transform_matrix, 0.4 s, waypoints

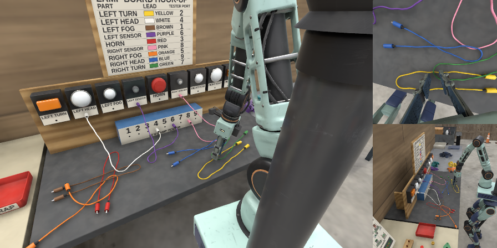R 385 -55 40, 15 12 -98, 62 -79 0, 28. Base. Camera -158 268 558, 81 -28 -52, -33 -94 -1
matrix: 0.772 0.618 0.149 0.385 0.607 -0.786 0.115 -0.055 0.188 0.001 -0.982 0.040; gripper: 0.028
base: 0.000 0.000 0.000

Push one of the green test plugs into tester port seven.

matrix: 0.861 0.467 0.202 0.418 0.455 -0.884 0.106 -0.094 0.228 0.001 -0.974 0.085
